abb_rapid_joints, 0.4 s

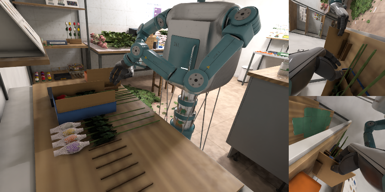R joints -21 74 -33 119 -117 -27 76, 364 -280 879, 97 -1 -26, -1 100 -5, 3, tips 15 36 125, 21 53 126, 4 55 126. L joints 43 0 -56 94 28 -68 -37, 459 -123 917, 48 -1 -87, 2 100 0, 17, tips 15 -31 124, 21 -63 125, 4 -62 125. Torso joints 337. Base. Camera 767 604 1219, -51 -74 -43, -84 54 7
T_ROB_R: MoveAbsJ [-21.0,74.2,-32.6,119.2,-116.7,-26.6,76.0], vmax, fine, tool0;
T_ROB_R: g_MoveTo 2.8;
T_ROB_R: Set_thumb [15.3,35.9,124.5];
T_ROB_R: Set_index [21.4,52.6,126.2];
T_ROB_R: Set_middle [4.2,54.9,125.6];
T_ROB_L: MoveAbsJ [42.7,-0.4,-55.7,94.4,28.1,-68.2,-37.0], vmax, fine, tool0;
T_ROB_L: g_MoveTo 16.5;
T_ROB_L: Set_thumb [15.3,-30.9,124.2];
T_ROB_L: Set_index [21.4,-62.6,125.2];
T_ROB_L: Set_middle [3.8,-62.3,124.8];
Set_torso [337.3];
Set_base [0.0,0.0,0.0];

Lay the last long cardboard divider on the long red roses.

T_ROB_R: MoveAbsJ [-21.2,75.0,-31.7,120.1,-115.2,-26.1,75.4], vmax, fine, tool0;
T_ROB_R: g_MoveTo 0.0;
T_ROB_R: Set_thumb [16.8,51.2,119.4];
T_ROB_R: Set_index [19.9,40.0,121.2];
T_ROB_R: Set_middle [4.2,49.5,123.1];
T_ROB_L: MoveAbsJ [42.7,0.5,-55.2,95.0,29.3,-68.6,-37.3], vmax, fine, tool0;
T_ROB_L: g_MoveTo 16.8;
T_ROB_L: Set_thumb [15.3,-31.2,124.3];
T_ROB_L: Set_index [21.3,-62.4,125.2];
T_ROB_L: Set_middle [3.8,-63.3,124.8];
